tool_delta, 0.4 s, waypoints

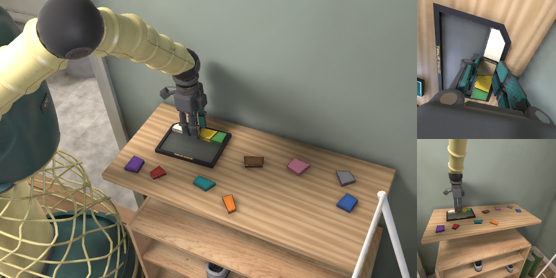R -146 1036 1093, 0 100 0, 46 0 89, 37. Base. Camera 1076, -7 71 70, 100 10 0

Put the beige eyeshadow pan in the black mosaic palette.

R499500503500500500496 B500500500
